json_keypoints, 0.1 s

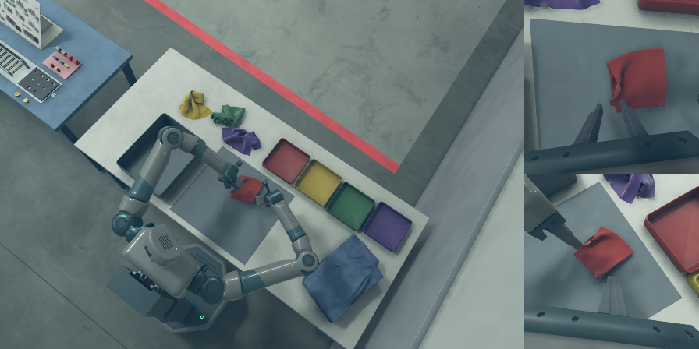R 610 -125 890, 10 34 -93, 79 -60 -14, 0. L 566 44 856, 0 -1 -100, 22 -97 1, 42. Base. Camera 52 -410 2976, 30 16 -94, 59 -81 5
{"right": {"points": [598.1, -165.5, 1002.1, 601.7, -118.5, 891.3, 617.4, -130.5, 888.5]}, "left": {"points": [566.4, 45.3, 976.0, 573.0, 14.2, 856.2, 559.1, 74.7, 855.8]}, "base": [0.0, 0.0, 0.000]}

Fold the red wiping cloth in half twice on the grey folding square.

{"right": {"points": [598.9, -166.4, 1004.3, 601.8, -120.2, 893.1, 617.3, -132.4, 890.3]}, "left": {"points": [569.8, 39.7, 963.1, 577.1, 10.0, 843.0, 561.8, 70.1, 843.2]}, "base": [-0.1, -0.1, 0.000]}
